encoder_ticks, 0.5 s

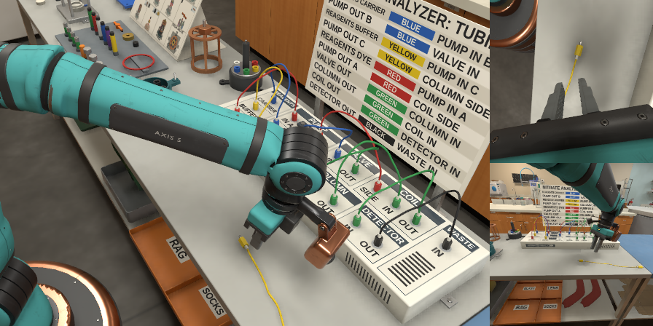R joints 47 7 100 7 87 28, 496 -419 92, -7 26 -96, 97 24 0, 24. Camera 105 -848 769, 48 59 -65, 78 -63 0
2579,2125,3185,2133,3038,2366,24

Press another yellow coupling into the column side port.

2586,2116,3254,2255,3019,2547,24
